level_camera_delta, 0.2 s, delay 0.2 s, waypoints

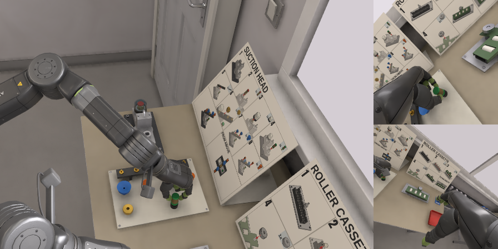R -58 662 237, 0 100 0, 100 0 7, 96, tips 15 -12 123, 21 106 124, 4 106 125, -13 107 122, -28 104 102. L 72 901 546, 0 100 0, -99 0 -11, 8, tips 15 -30 124, 15 -63 126, 7 -43 74, -10 -41 66, -21 -39 60. Base. Camera 954, 8 74 67, 99 -11 0

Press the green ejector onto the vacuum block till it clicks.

R500500500500500500500 L488466521500488500492t502486496i503515495m500500498r500500498l500500498 B499500500
